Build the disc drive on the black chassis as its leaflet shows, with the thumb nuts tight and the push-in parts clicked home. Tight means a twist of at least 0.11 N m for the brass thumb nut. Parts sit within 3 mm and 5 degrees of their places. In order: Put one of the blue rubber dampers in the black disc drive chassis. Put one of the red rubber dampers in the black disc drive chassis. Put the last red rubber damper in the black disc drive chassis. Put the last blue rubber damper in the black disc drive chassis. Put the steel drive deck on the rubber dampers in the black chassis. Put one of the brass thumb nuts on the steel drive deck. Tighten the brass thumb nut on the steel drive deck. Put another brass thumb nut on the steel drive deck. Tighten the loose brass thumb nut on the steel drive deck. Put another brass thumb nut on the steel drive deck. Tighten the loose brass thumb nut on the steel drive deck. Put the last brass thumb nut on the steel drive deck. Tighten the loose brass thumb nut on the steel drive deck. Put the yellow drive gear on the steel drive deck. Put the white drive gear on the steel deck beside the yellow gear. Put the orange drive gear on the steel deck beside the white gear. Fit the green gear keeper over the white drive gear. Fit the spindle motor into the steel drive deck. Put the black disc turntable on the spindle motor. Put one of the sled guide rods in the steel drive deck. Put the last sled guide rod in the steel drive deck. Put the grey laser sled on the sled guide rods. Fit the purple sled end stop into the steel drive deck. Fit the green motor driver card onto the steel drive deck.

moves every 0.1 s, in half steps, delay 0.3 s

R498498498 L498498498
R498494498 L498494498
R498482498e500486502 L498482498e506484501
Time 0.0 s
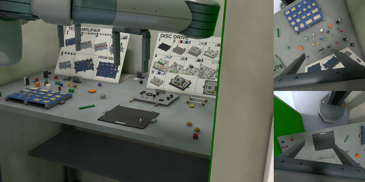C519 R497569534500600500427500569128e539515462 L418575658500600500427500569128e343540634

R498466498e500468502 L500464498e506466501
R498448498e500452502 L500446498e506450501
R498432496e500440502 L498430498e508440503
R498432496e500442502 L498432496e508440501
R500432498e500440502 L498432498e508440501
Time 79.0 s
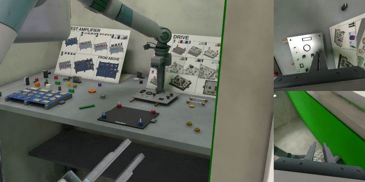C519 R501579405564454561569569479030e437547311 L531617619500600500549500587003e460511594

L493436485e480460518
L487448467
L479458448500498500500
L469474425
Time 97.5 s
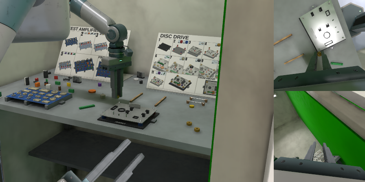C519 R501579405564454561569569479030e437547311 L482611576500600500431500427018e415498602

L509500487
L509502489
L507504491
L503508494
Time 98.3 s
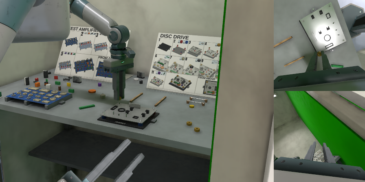C519 R501579405564454561569569479030e437547311 L484612573500600500431500427018e417501602

L498514498
L498514498
L498510498
hold
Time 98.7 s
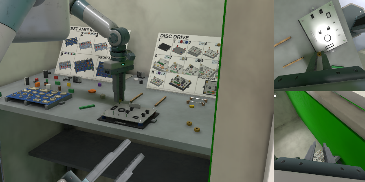C519 R501579405564454561569569479030e437547311 L484614573500600500431500427018e418502602

hold
hold
L498504498500508500500
L498502498500538500500
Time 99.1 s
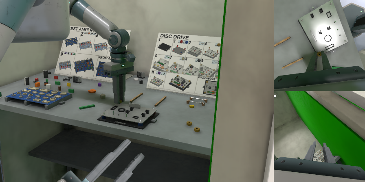C519 R501579405564454561569569479030e437547311 L484615573500600500431500427018e418502601

L498500500500576502500
L498500500500614502500
L498500500500638502500
L498500500500650500500e512486505
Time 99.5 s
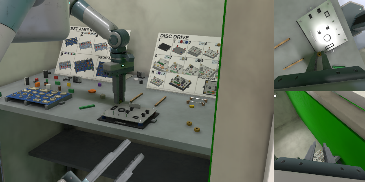C519 R501579405564454561569569479030e437547311 L484615573500600500421500439018e418502602

L498500500500656500500
L498500500500656500500
L498500500500658500500
L498500500500658500500
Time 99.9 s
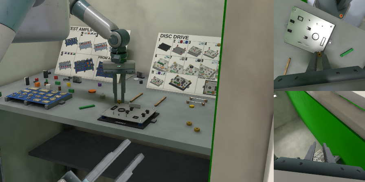C519 R501579405564454561569569479030e437547311 L484615573500600500400500500018e419502602

L500500500500658500500
L500500500500656500500
L500500500500656500500e512488503
L500500500500656500500
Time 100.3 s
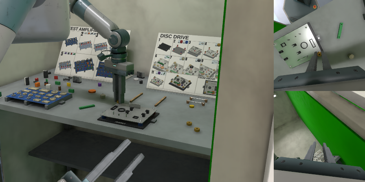C519 R501579405564454561569569479030e437547311 L484615573500600500443500582018e421500602

L500500500500656500500
L500500500500658500500
L500500500500658498500
L500500500500658500500e512488503
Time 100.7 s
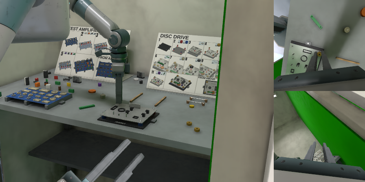C519 R501579405564454561569569479030e437547311 L484615573499600500523500597018e423498603

L500500498500656500500
L500500498500656500500
L500500498500656500500
L500500498500656500500
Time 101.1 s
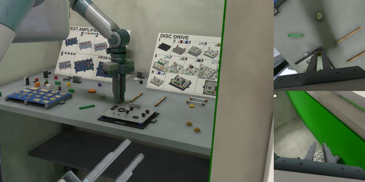C519 R501579405564454561569569479030e437547311 L484615573500600500583500555018e423497603

L500500498500658500500e512488503
L500500498500658500500
L500500498500658500500
L500500498500656500500
